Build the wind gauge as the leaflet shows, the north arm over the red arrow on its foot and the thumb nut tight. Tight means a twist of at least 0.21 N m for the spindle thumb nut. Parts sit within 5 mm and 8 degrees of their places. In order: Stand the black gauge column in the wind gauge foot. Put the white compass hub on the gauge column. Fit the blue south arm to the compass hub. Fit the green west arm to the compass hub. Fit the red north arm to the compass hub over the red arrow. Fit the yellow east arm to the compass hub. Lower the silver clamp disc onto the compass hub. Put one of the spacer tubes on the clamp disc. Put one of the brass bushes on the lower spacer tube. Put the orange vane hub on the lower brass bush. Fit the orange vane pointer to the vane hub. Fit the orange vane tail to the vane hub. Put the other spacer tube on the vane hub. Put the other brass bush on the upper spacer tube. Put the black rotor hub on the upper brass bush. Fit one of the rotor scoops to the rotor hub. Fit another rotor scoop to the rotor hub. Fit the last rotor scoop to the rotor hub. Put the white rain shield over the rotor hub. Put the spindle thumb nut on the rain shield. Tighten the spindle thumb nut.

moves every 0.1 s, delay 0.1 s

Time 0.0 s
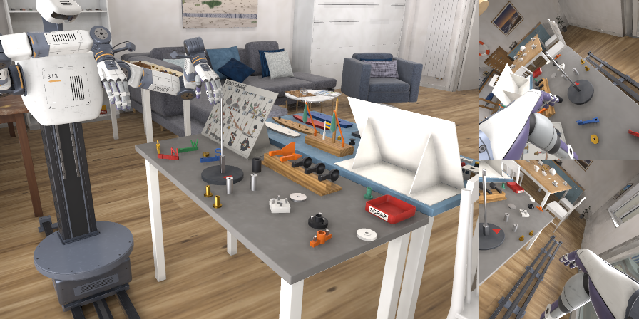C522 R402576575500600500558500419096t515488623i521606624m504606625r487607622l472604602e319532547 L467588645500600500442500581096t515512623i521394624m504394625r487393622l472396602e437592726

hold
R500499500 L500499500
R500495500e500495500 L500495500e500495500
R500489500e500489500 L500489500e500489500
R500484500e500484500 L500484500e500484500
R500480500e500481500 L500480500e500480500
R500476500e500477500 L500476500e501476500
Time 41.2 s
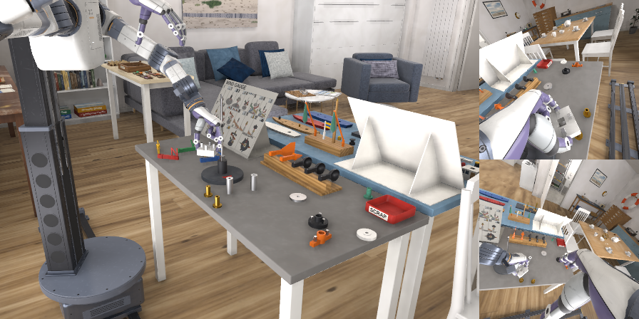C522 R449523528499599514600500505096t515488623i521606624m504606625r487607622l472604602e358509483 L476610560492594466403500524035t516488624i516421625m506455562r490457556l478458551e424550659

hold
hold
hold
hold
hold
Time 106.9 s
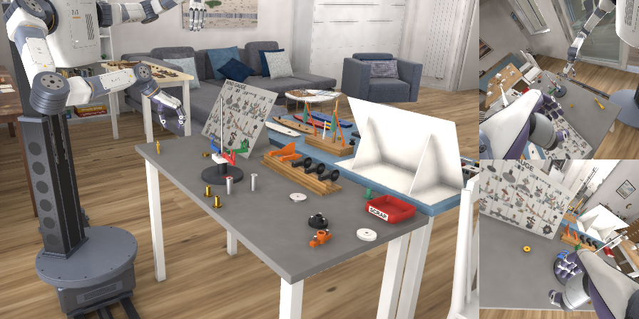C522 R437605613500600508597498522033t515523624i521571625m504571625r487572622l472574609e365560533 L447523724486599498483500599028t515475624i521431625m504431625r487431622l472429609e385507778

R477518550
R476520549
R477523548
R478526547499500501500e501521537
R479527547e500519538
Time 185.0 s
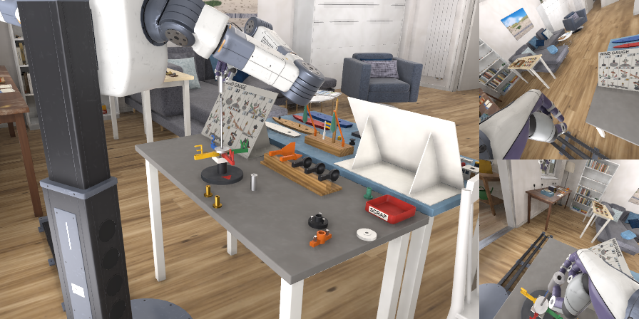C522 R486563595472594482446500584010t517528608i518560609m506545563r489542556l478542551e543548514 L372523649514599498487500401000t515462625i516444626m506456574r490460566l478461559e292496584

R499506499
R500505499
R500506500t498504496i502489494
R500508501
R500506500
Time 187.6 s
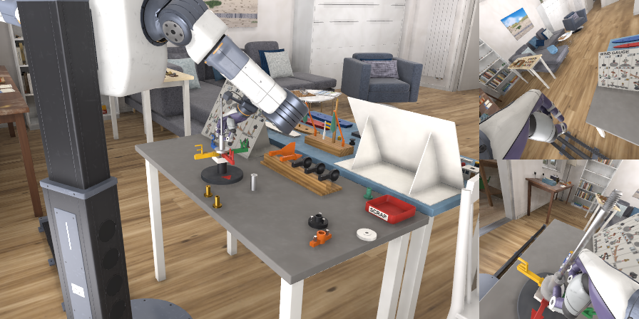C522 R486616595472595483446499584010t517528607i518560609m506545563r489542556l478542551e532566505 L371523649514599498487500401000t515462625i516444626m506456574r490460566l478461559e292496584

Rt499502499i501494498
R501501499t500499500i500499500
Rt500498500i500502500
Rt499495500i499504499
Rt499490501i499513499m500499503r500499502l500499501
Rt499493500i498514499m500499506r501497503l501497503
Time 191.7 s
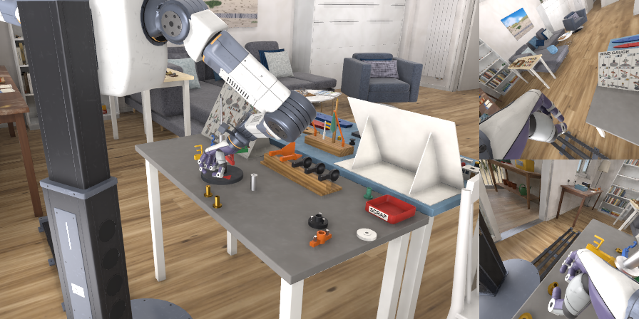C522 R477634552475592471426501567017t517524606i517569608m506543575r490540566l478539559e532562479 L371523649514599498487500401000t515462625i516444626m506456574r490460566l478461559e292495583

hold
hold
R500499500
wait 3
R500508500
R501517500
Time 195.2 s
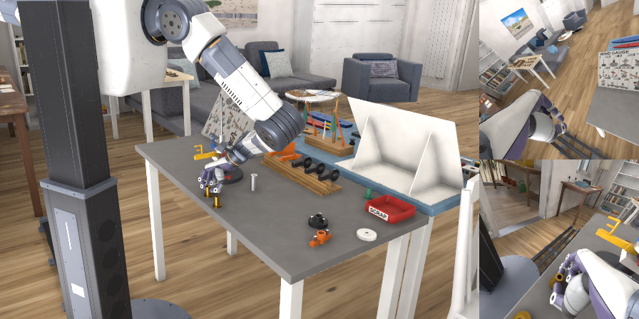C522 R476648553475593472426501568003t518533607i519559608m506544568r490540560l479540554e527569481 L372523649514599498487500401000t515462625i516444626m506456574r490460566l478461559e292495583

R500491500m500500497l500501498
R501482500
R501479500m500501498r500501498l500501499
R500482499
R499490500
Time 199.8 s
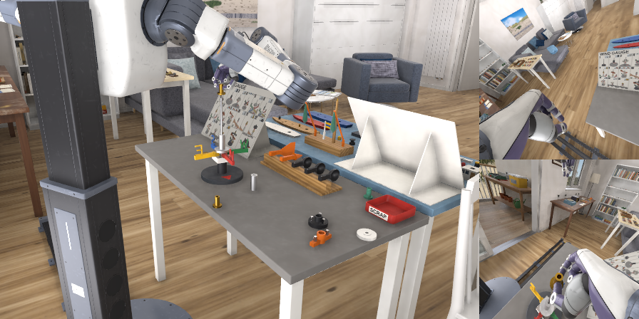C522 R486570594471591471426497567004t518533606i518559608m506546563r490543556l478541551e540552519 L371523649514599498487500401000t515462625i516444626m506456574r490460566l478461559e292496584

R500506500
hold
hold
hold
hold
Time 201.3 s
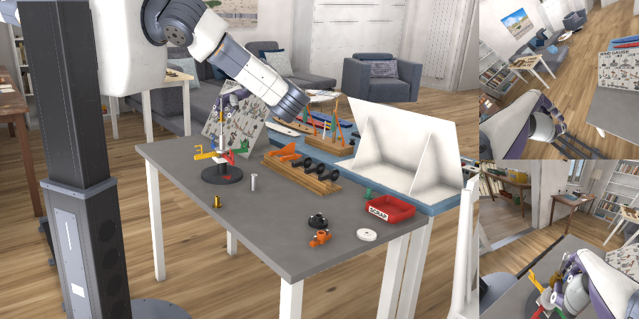C522 R486597595471591471426498567003t518534606i518559608m506546563r490543556l478541551e534561515 L371523649514599498487500401000t515462625i516444626m506456574r490460566l478461559e292496584

R499523500
R499516500
R500507500
hold
R500500500
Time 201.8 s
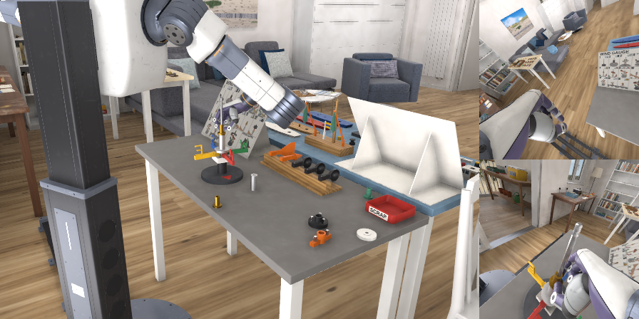C522 R486608595471591471426498567003t518534606i518559608m506546563r490543556l478541551e532565515 L372523649514599498487500401000t515462625i516444626m506456574r490460566l478461559e292496584

hold
hold
Rt500503499i501495498
Rt500500499i500499500
Rt500498500i500502500
Rt500496501i499505500
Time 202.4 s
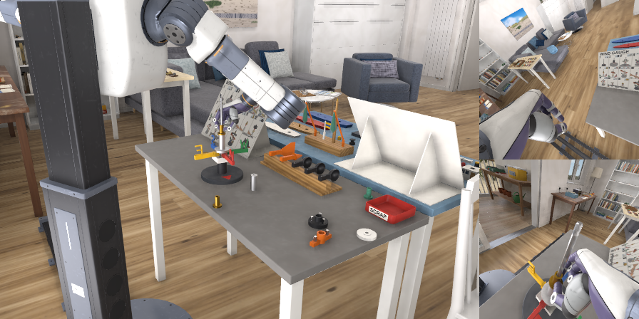C522 R486608595471591471426498567004t518533606i518559609m506546563r490543556l478541551e532565515 L372523649514599498487500401000t515462625i516444626m506456574r490460566l478461559e292496584

Rt499490501i498512499m500499503r500499502l500499502
Ri499510499m500499506r501497503l500499504
Rt500495500i500505499r500499505l500499503
Rm500500506r500499503l501498503
R501495501m500500505r500501504l501498503
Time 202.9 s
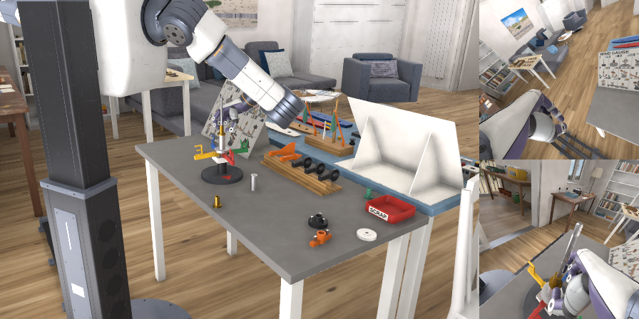C522 R486608595471591471426498567019t517524607i517570608m506544568r490541559l478540554e532565515 L372523649514599498487500401000t515462625i516444626m506456574r490460566l478461559e292496584

R502484502m500499505r500501504l501499503e506492503
R508478509r500501503
R517481519r500500502l500500502
R520487524
R519492520r500499501l500500501
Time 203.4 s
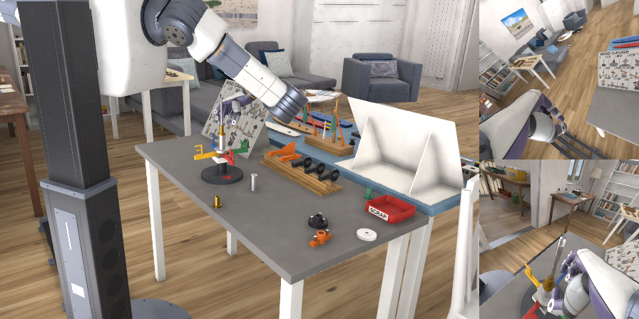C522 R489601599471591471426498567018t517524607i517570607m506543574r490542564l479539558e534561518 L371523649514599498487500401000t515462625i516444626m506456574r490460566l478461559e292496584

R512496512r500499501
R506498505
R501499501r500499501
hold
hold
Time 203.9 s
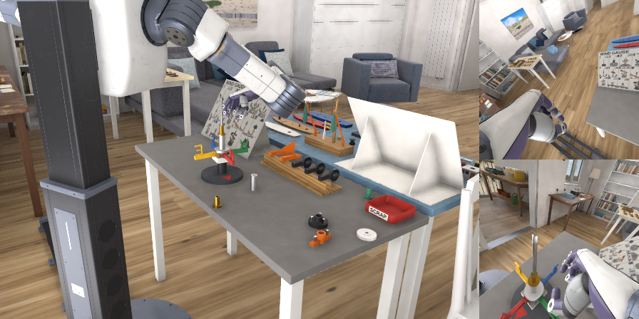C522 R495598605471591471426498567018t517524607i517570607m506543574r490540566l478539559e533559524 L371523649514599498487500401000t515462625i516444626m506456574r490460566l478461559e292496584

R506505487500499500500t499497500i499504500
R513509474500497500500
R520512460500496500500
R523514453500496500500
R524516450500496499500
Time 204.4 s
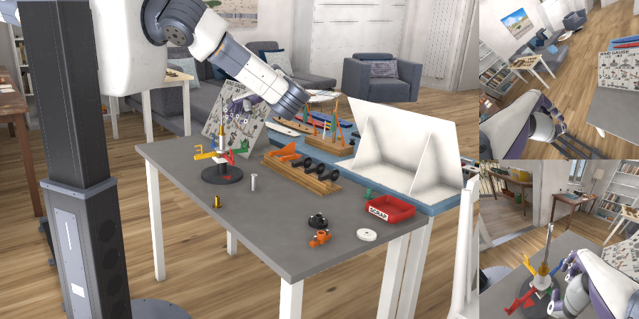C522 R499601595472591470424498565022t517521607i516573607m506543574r490540566l478539559e536559515 L371523650514599498487500401000t515462625i516444626m506456574r490460566l478461559e292496583

R524517450500495499500
R525516452500495500500
R526517450500495500500
R527517450500495500500e508483463
R525516451500495500500
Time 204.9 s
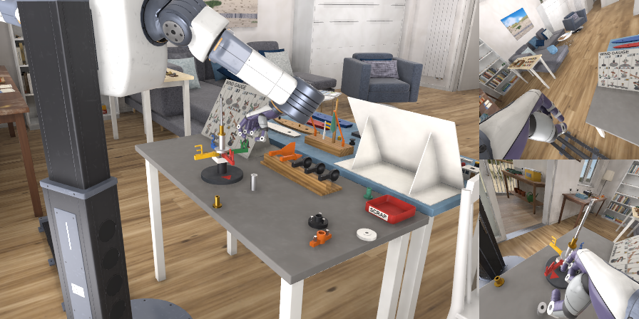C522 R513610570475592469419498559023t517521607i516574607m506543574r490540566l478539559e540555493 L371523649514599498487500401000t515462625i516444626m506456574r490460566l478461559e292496583

R526515450499496499500
R525515449499496499500
R526516449500495499500
R527517449500495500500
R528517451500495500500
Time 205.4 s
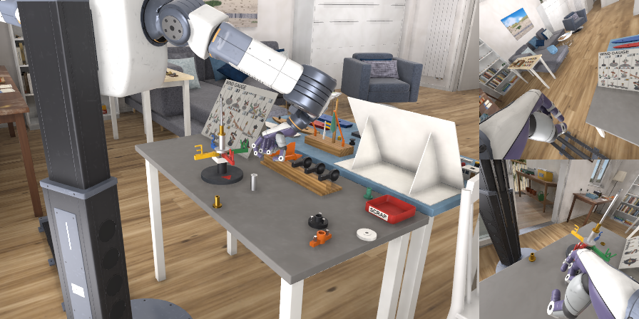C522 R526618544479592467414499552023t517521607i516574607m506543574r490540566l478539559e543545477 L371523649514599498487500401000t515462625i516444626m506456574r490460566l478461559e292496584

R528517451500495499500
R527516452500496499500
R525516452500496499500
R524516451500495500500
R524517450500495500500
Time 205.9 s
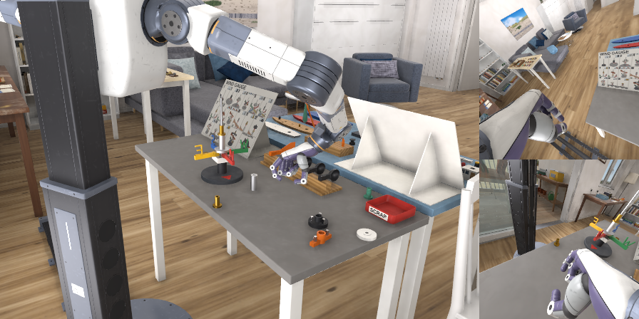C522 R540626519482592466411499545023t517521607i516574607m506543574r490540566l478539559e543538468 L372523649514599498487500401000t515462625i516444626m506456574r490460566l478461559e292496584

R526516450499495499500
R526516450499495499500
R525515452500495499500
R522515456500496499500
R517511465500497500500
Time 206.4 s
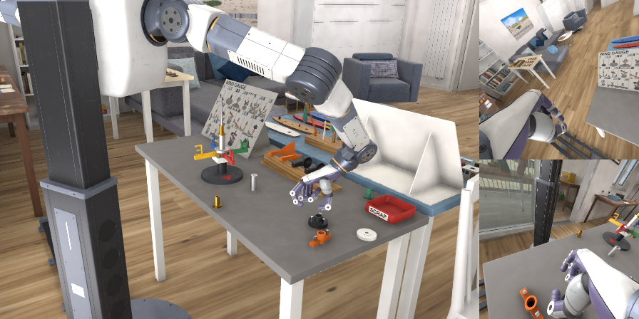C522 R553635493486593465407500537023t517521607i516574607m506543574r490540566l478539559e542536464 L372523649514599498487500401000t515462625i516444626m506456574r490460566l478461559e292496584

R511507476500498500500
R506502488
R502501496499499499500
hold
hold
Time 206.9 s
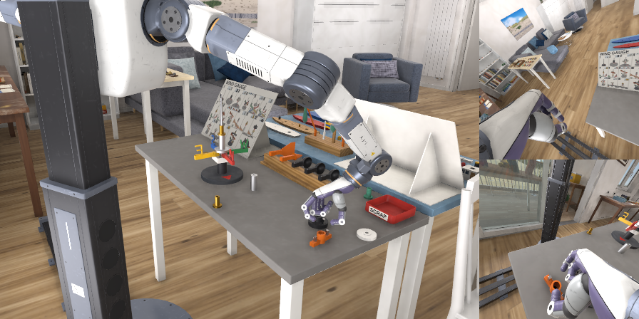C522 R559638482487593465406500534023t517521607i516574607m506543574r490540566l478539559e541538464 L372523649514599498487500401000t515462625i516444626m506456574r490460566l478461559e292496584

hold
hold
hold
R499512501
R498525502e495523512
R498529502e494526515
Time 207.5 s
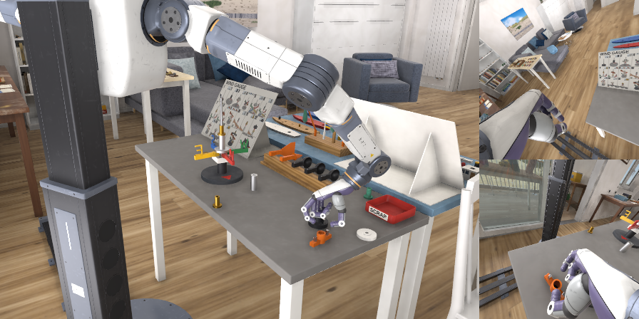C522 R558641482487593464406500534023t517521607i516574607m506543574r490540566l478539559e541540464 L371523649514599498487500401000t515462625i516444626m506456574r490460566l478461559e292496584

R500523502
R500513500
hold
hold
hold
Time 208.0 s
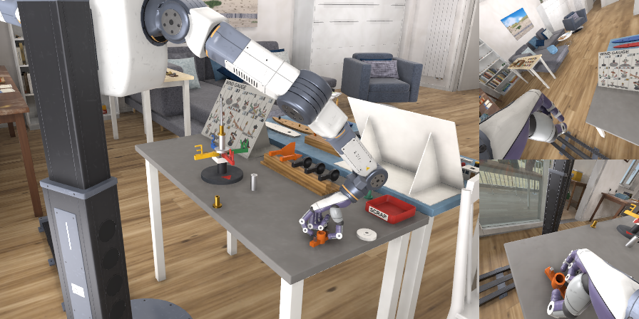C522 R558649483487593464406500534023t517521607i516574607m506543574r490540566l478539559e539549470 L372523649514599498487500401000t515462625i516444626m506456574r490460566l478461559e292496584

hold
Rt501505500i501495500
hold
Ri500495500
Ri500495500
Ri501495500
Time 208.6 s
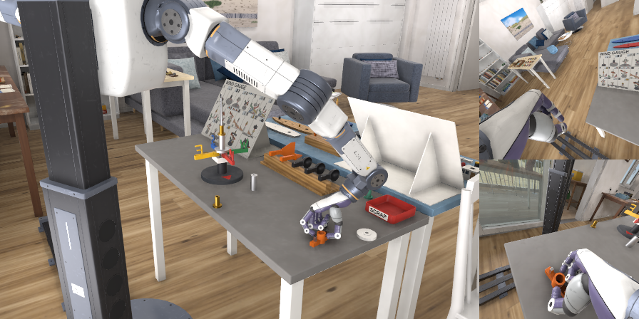C522 R558649483488593464406501534016t517525607i517569607m506543574r490540566l478539559e539548470 L372523649514599498487500401000t515462625i516444626m506456574r490460566l478461559e292496584

Rt500502499i501495500
Rt500503499i501495500
Rt500504500i500495500
Rt500500499i500499499
Rt500503499i500497498m500500498r500500498l501501499
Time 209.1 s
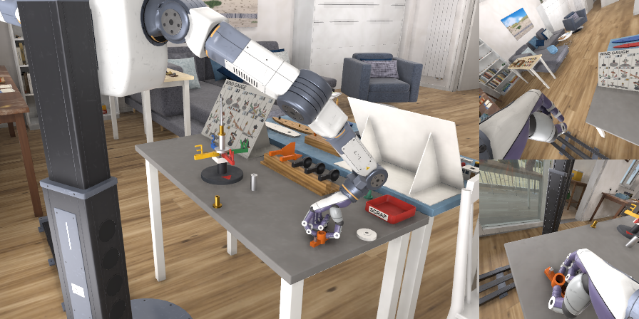C522 R558649483488593464406501534010t517527607i518563608m506543574r490540566l478539559e539548470 L372523649514599498487500401000t515462625i516444626m506456574r490460566l478461559e292496584

Rt500506498i501495497m500500497r500500497l501501497
Rt500506498i501494497m500500497r500500497
Rt501507497i502492497m500500497r500500497l501500497
R500499500m500500497r500500497
R500491500i501491496m500500497r500500497l500500498
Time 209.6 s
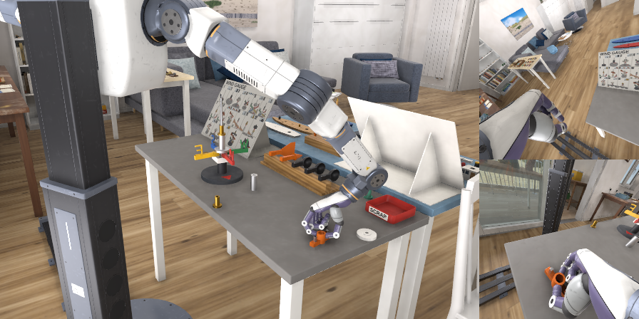C522 R558649483488593464406501534009t517529606i518563608m507543570r490540563l479540556e539548470 L372523649514599498487500401000t515462625i516444626m506456574r490460566l478461559e292496584

R500482500t500507497m500500497r500500497l500500498
R501479500m500500497l500500498
R500481499m500500497r500501497l500501498
R500489500
Rm500501498l500501498
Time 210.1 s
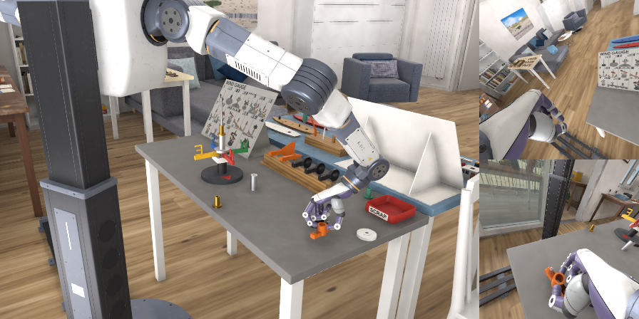C522 R558641483488593464406501534009t518529607i518563608m507544566r490540559l479540553e541541466 L371523649514599498487500401000t515462625i516444626m506456574r490460566l478461559e292496583

R500500500m500501498r499501499l500501499
hold
hold
R499488506500502501500r500502499
R496476515500504501500
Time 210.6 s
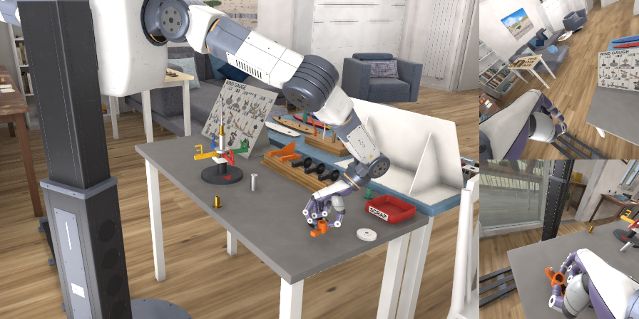C522 R558640482488593464406501534010t518529607i518563608m507545563r490541557l478541551e541540465 L372523649514599498487500401000t515462625i516444626m506456574r490460566l478461559e292496583

R492470529500509500500
R487472542500513500500
R487473548500515500500
R487473549501515500500
R488473547501515500500
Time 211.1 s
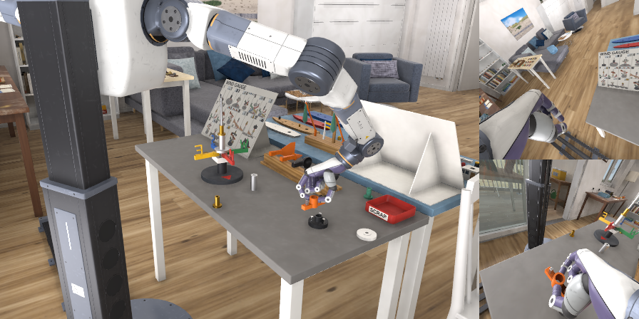C522 R553627499482593467413501549010t518529607i518563608m507545563r490543556l478541551e543530463 L371523649514599498487500401000t515462625i516444626m506456574r490460566l478461559e292496584

R488472546500516501500
R487470548500516501500
R487470549500516500500
R485471549501515500500
R483472548501515500500
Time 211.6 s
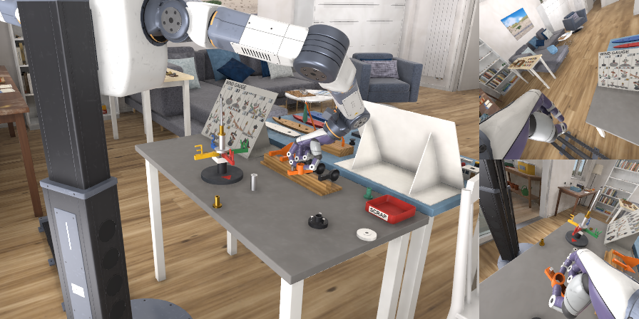C522 R547612523474592473429501571010t518529607i518563608m507545563r490543556l478541551e545524464 L372523649514599498487500401000t515462625i516444626m506456574r490460566l478461559e292496584

R480472546501516500500
R478472543500516501500
R475472542500516501500
R472471542500516501500
R470472539501516500500
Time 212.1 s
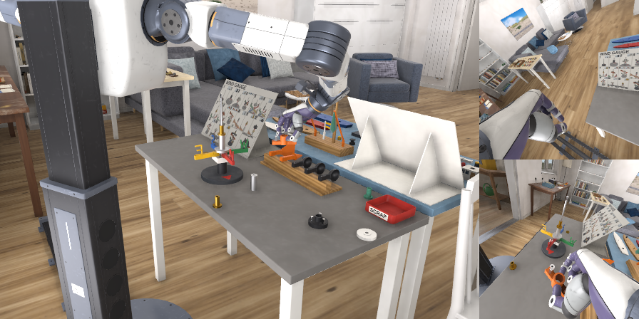C522 R536598547467592481451500587010t518529607i518563608m507545563r490543556l478541551e546522465 L372523649514599498487500401000t515462625i516444626m506456574r490460566l478461559e292496584

R468472537501515501500
R466472535500515501500
R464472535500516501500e502509508
R462472533500516501500e503510512
R460472533501515501500
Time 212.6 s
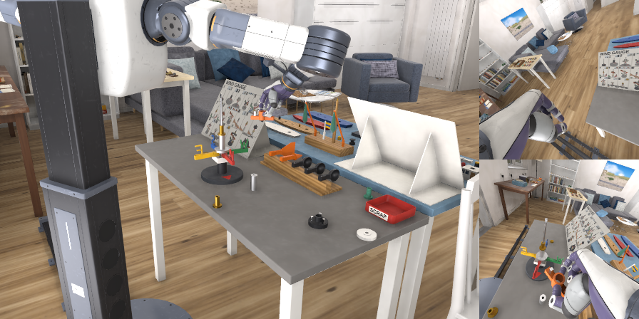C522 R519583566463592490476500597010t518529607i518563608m507544563r490543556l478541551e547524468 L372523649514599498487500401000t515462625i516444626m506456574r490460566l478461559e292496584

R460472533501515501500
R461472534500516501500
R462472534500516501500
R464475533500515501500
R465482530500514501500
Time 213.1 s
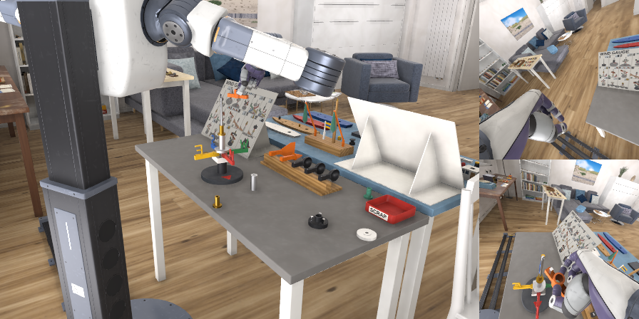C522 R499569583460592501502500600010t518529607i518563608m507545563r490543556l478541551e548538482 L371523649514599498487500401000t515462625i516444626m506456574r490460566l478461559e292496584

R468490526500513501500
R480503516500509500500
R491512506
R499512500
hold
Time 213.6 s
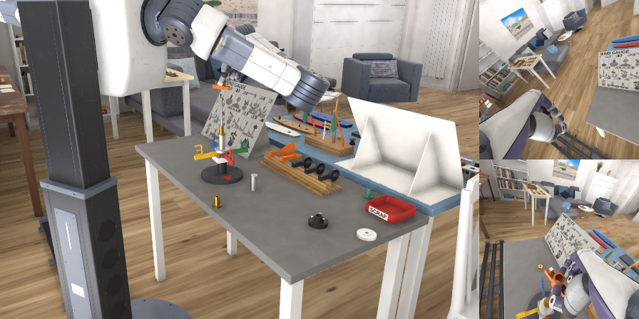C522 R486566595461592508520500598010t518529607i518563608m507544563r490543556l478541551e544550500 L371523650514599498487500401000t515462625i516444626m506456574r490460566l478461559e292496584

R501501499
hold
hold
hold
hold
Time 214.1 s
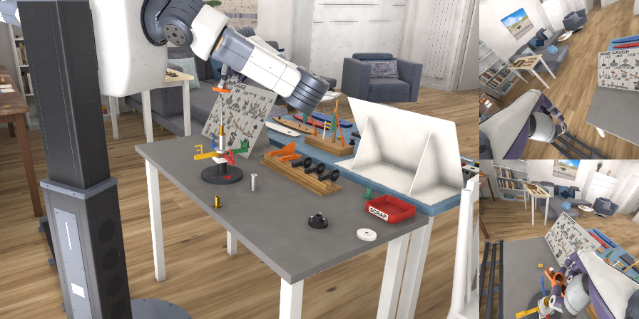C522 R486568594461592509520500598010t518529607i518563608m507544563r490543556l478541551e544551499 L371523649514599498487500401000t515462625i516444626m506456574r490460566l478461559e292496584

R499508500501500501500
R499517501
R499526501
R499531501
R500535500
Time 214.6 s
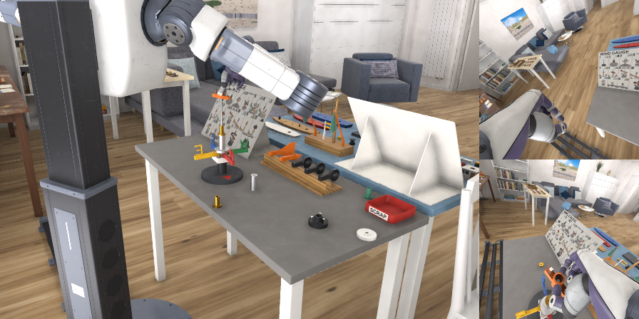C522 R486575595460591509520499598010t518529607i518563608m507545563r490543556l478541551e542553497 L371523649514599498487500401000t515462625i516444626m506456574r490460566l478461559e292496584

R500537500
R500536499
R499534498
R499527499
R500520500
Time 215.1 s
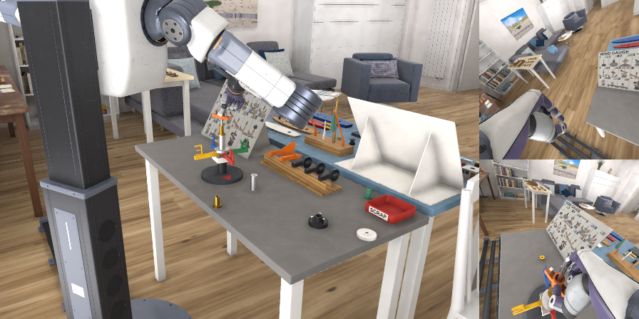C522 R485593594460591509520499598010t518529607i518563608m507545563r490543556l478541551e538558492 L372523649514599498487500401000t515462625i516444626m506456574r490460566l478461559e292496584

R500510501
Rt499507497i502490496m500501500
R500500500
hold
hold
